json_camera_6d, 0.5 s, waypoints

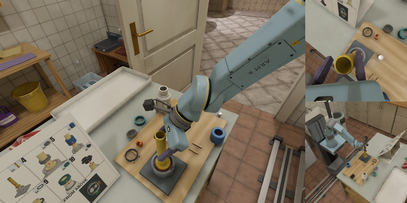R 17 109 479, -57 66 50, -13 -67 73, 60. Camera 603, -9 -73 -68
{"arm": {"position": [0.017, 0.109, 0.479], "rotation": [-0.814, -0.353, -0.461, -0.127, -0.667, 0.734], "gripper": 0.060}}

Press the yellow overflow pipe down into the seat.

{"arm": {"position": [0.037, 0.083, 0.465], "rotation": [-0.815, -0.352, -0.461, -0.127, -0.668, 0.733], "gripper": 0.060}}
